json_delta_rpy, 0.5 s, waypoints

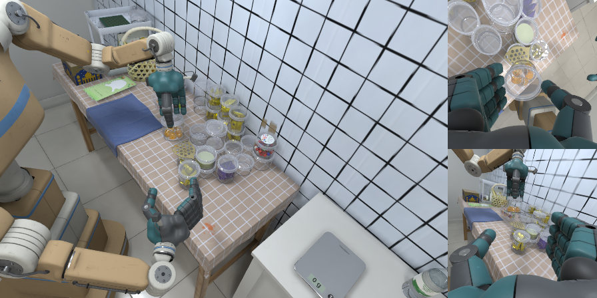R 560 -5 216, -4 100 -1, 97 4 25, 119, tips 0 -74 180, 43 71 184, 14 71 184, -14 71 184, -43 71 184. L 489 320 263, 18 -26 -95, 7 -96 28, 80, tips 0 56 180, 43 -51 184, 14 -51 184, -14 -51 184, -43 -51 184. Camera 654 -508 990, 5 68 -73, 99 6 13

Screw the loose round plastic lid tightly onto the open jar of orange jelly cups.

{"right": {"position": {"x": 4.4, "y": -38.8, "z": 8.9}, "rotation": {"roll": 0.3, "pitch": 0.0, "yaw": 0.1}, "grip": 0.77, "thumb": {"thumb_x": 0.0, "thumb_y": -0.6, "thumb_z": -0.1}, "index": {"index_x": 0.0, "index_y": 0.7, "index_z": -0.2}, "middle": {"middle_x": 0.0, "middle_y": 0.4, "middle_z": -0.1}, "ring": {"ring_x": 0.0, "ring_y": 0.4, "ring_z": -0.1}, "little": {"little_x": 0.0, "little_y": 0.7, "little_z": -0.2}}, "left": {"position": {"x": -25.7, "y": 118.7, "z": -19.5}, "rotation": {"roll": 8.2, "pitch": 3.9, "yaw": 5.6}, "grip": 0.42, "thumb": {"thumb_x": 0.0, "thumb_y": -25.3, "thumb_z": -2.9}, "index": {"index_x": 0.0, "index_y": 11.7, "index_z": -1.0}, "middle": {"middle_x": 0.0, "middle_y": 11.7, "middle_z": -1.0}, "ring": {"ring_x": 0.0, "ring_y": 11.7, "ring_z": -1.0}, "little": {"little_x": 0.0, "little_y": 11.7, "little_z": -1.0}}}
